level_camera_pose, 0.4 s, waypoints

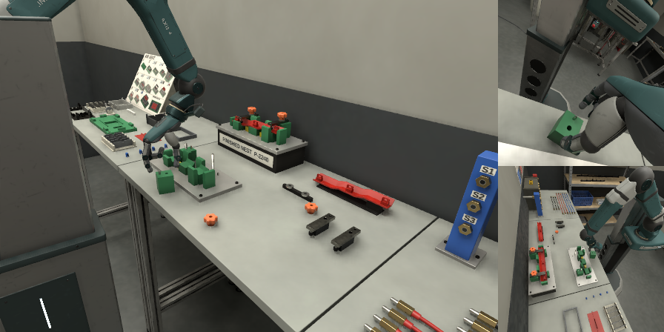R -230 378 813, 11 99 -13, -92 5 -40, 37, tips 15 11 124, 15 83 125, 6 43 74. Base. Camera 445, 1 42 91, 100 -3 0
R442594453511599487408505460037t500500500i500500500m500500500 B500500500

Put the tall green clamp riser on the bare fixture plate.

R442601454511599487408505460037
